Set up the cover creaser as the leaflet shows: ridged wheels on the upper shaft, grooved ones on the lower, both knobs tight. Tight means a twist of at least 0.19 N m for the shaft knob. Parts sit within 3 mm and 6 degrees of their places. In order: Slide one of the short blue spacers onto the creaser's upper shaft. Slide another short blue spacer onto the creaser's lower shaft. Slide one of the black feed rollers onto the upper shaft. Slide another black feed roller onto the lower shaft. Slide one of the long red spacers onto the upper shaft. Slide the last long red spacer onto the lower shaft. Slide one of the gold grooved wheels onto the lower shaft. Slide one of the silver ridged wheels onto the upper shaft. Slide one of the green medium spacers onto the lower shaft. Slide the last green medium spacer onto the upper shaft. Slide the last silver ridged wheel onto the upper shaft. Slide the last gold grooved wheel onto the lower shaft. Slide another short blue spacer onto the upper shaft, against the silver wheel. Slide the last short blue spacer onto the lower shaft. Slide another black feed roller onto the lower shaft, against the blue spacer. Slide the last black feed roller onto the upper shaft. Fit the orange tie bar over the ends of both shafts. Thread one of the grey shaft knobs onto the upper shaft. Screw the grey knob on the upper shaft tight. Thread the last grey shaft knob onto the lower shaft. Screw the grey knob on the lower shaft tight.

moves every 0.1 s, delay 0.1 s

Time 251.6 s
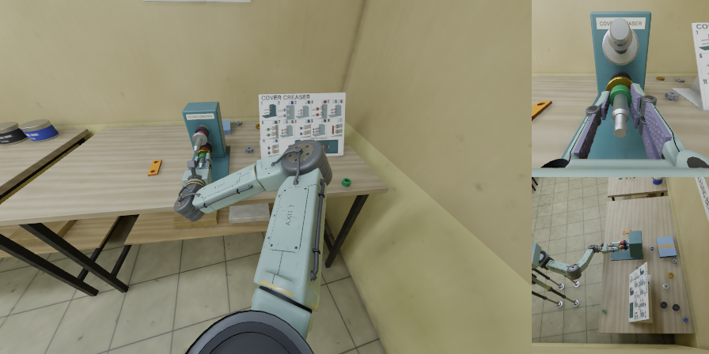C540 R437601402488500599599501512032e524559333 E488540

R499499506
R500499506
R500500507
R500500507e498497500
R500500507
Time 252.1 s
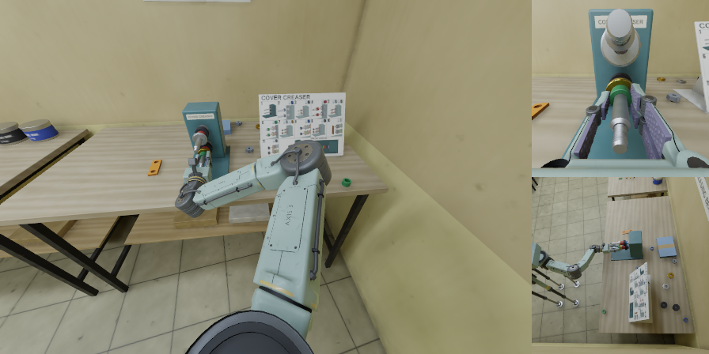C540 R437601405488500599599501512032e523559333 E488540

R499499506
R499500506
R500501501
R500500500
hold
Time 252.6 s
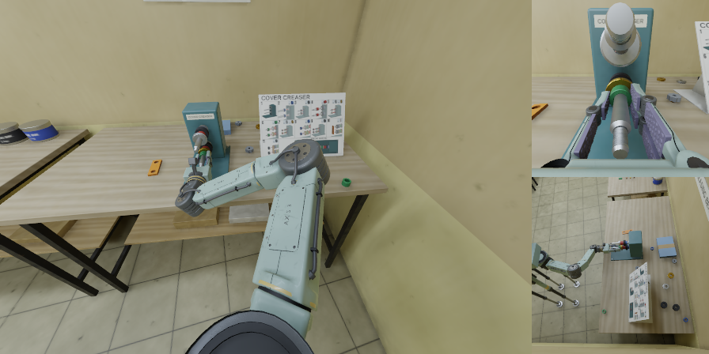C540 R437601405488500599599501512032e523558333 E488540

R500499501
hold
hold
R500500501500500500520
hold
hold
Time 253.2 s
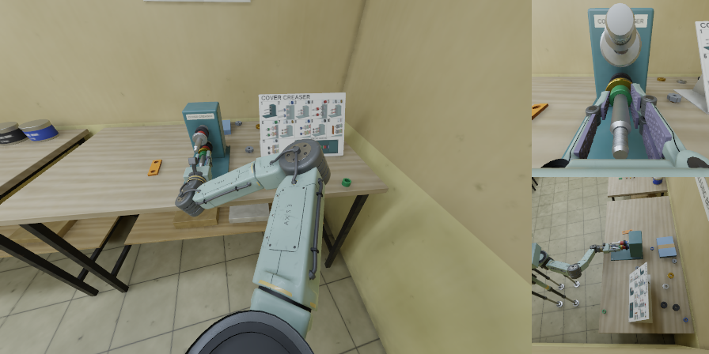C540 R437601405488500599599501512041e523558333 E488540

hold
hold
hold
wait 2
R501500493
R502500484
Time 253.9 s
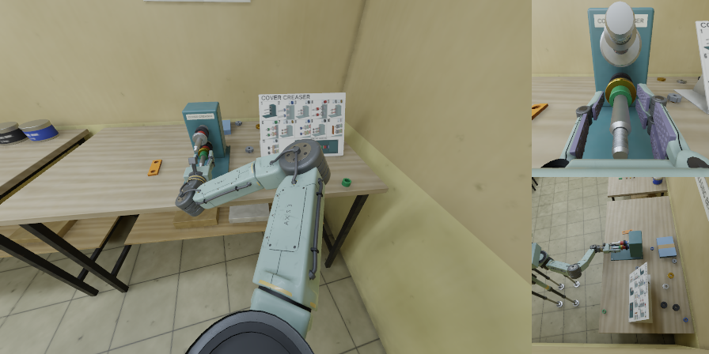C540 R437601405488500599599501512052e523558333 E488540

R503500474
R504500467
R505501463
R505500463e501496499
R505500463
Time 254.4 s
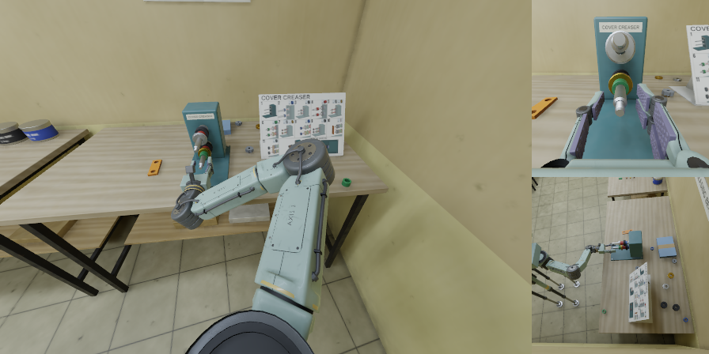C540 R439601388488500599599501512052e526557332 E488540

R504499464
R504500473
R503500483
R501501492
hold
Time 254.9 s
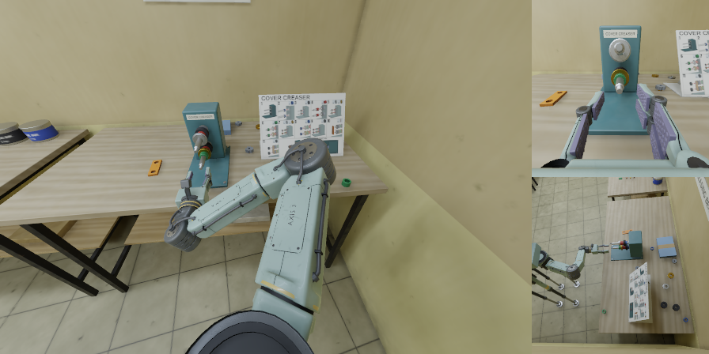C540 R441601376488500599599501512052e525557332 E488540

hold
hold
R510498500498502501500
R521496499496503502500
R534494499493505504500
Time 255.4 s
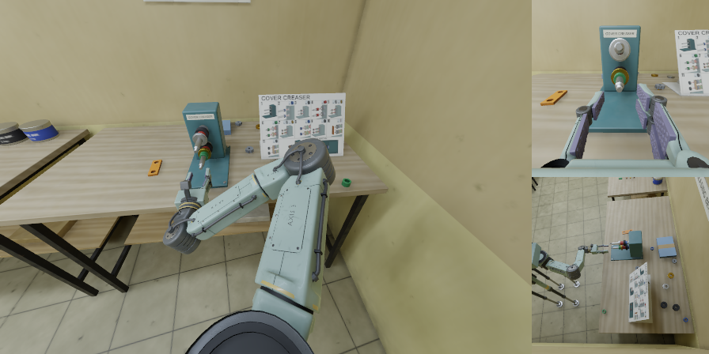C540 R443601376490502599599502510052e529557331 E488540

R543494498491506505500e541487477
R548493498490506505500
R547493498490506505500
R543495499490507506500e545507470
R540497500490508506500e541516473
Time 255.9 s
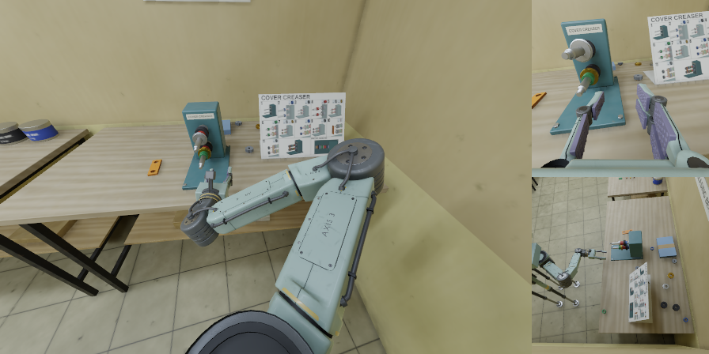C540 R465597375499517598599511499052e552552316 E488540

R537498501489509507500
R534498502489510508500
R531499503489510508500
R530501505490510508500
R530501505490510508500
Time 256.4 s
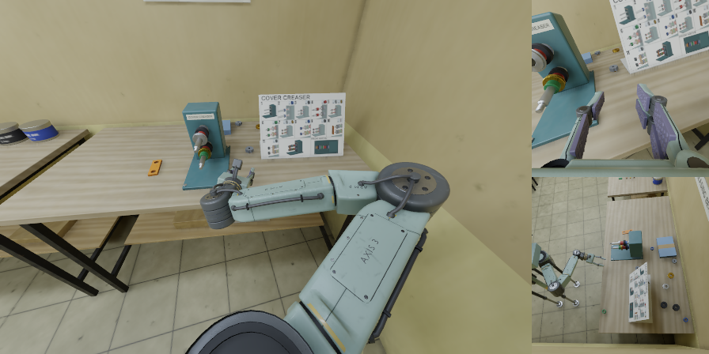C540 R483596376511537592595522480052e565557305 E488540

R530501504489510508500
R530501503489510508500
R529501504489510508500
R529501505489510508500
R529500506489510508500
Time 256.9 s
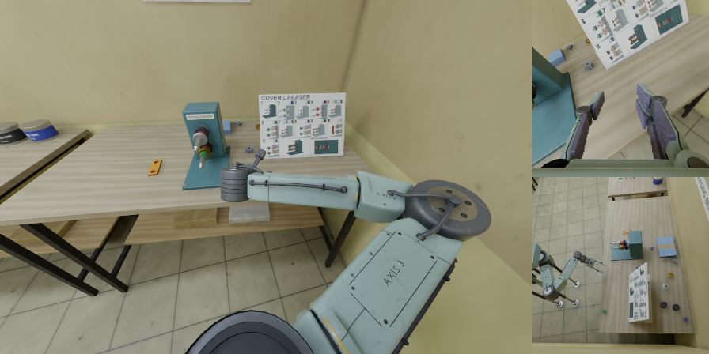C540 R500597378520558579585530457052e572559297 E488540

R529500505489510508500
R530501505489510508500
R531502504489510508500e506501490
R531502504489510508500
R531501505489510508500
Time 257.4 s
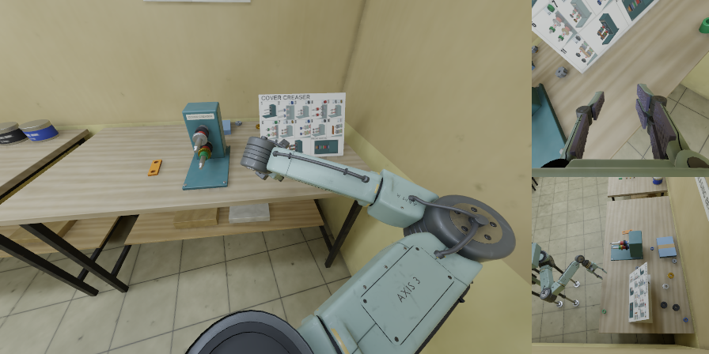C540 R514598380523573564573531439052e575561291 E488540

R530501505489510508500
R531501504489510508500e501496495
R530502503489510507500
R530502504490510507500e500495497
R531503505490510508500
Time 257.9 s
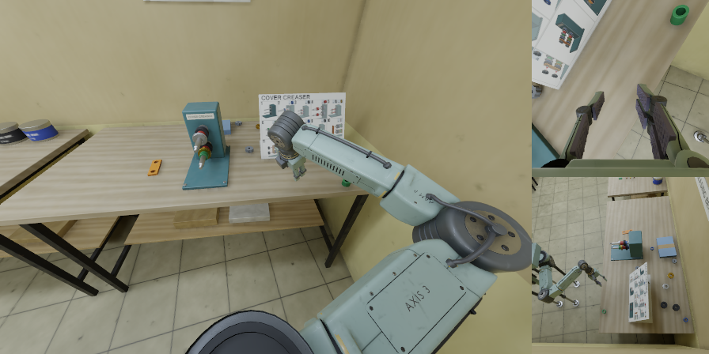C540 R529598383521587544556526422052e576560289 E488540

R535505504491512508500
R534506504493513507500
R537507505493514506500
R537507506494514506500e499502503
R538508506494514506500
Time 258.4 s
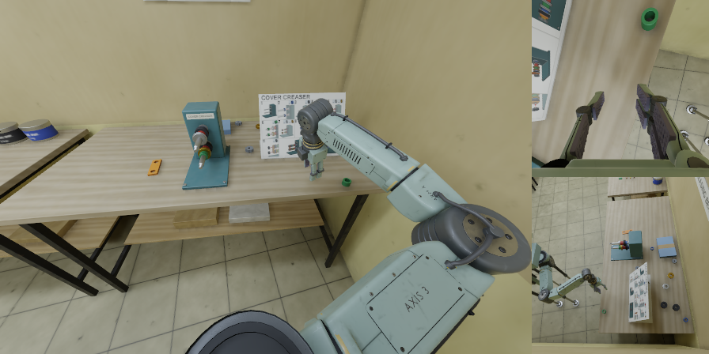C540 R547601385516595527534520408052e577563290 E488540

R540509506494514506500
R539510506493514506500
R538509506494514506500e495502510
R539508507494514506500
R538507507494514506500
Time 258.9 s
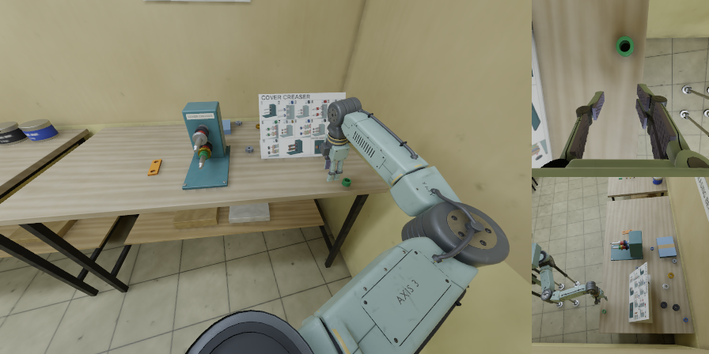C540 R567605388510599512508511401052e574564294 E488540

R538509507494514506500
R536509507494513506500
R528507505495510505500
R516504502497506502500
R508501501499503500500
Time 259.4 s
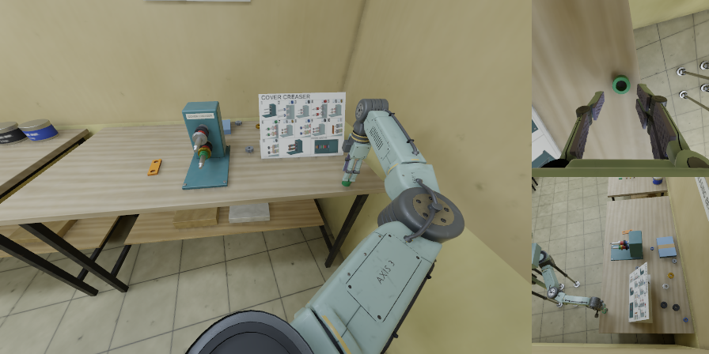C540 R584609391500600500486500401052e568566304 E488540

hold
hold
hold
hold
hold
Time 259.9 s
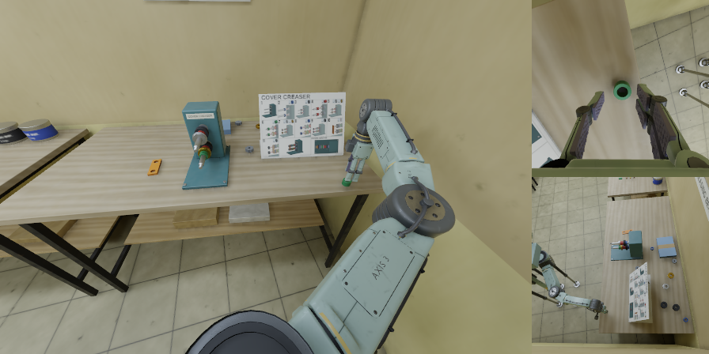C540 R585609391500600500484500401052e568566305 E488540

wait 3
R499504499e502499497
R499509498
R499516497500501500500
R500520498
R501517499
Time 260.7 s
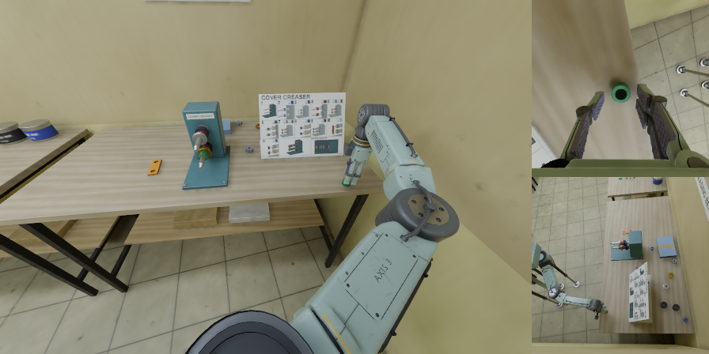C540 R585615390500600500484500401052e570569303 E488540

R500511499
R500505499
hold
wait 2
R500500500500500500470
hold
